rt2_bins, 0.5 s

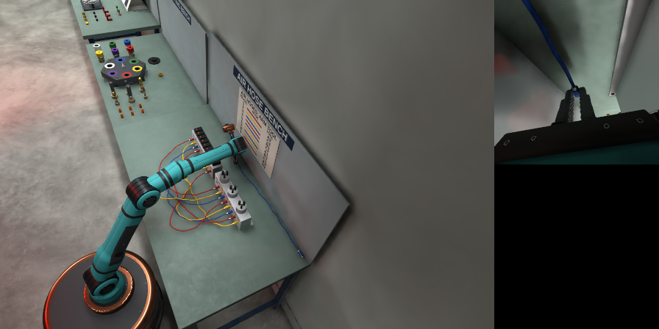R 993 153 66, 22 56 -80, -96 28 -7, 12. Base. Camera 204 -811 1450, 45 45 -77, 78 -62 9

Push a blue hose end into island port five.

0 102 117 216 128 130 97 255 128 128 128
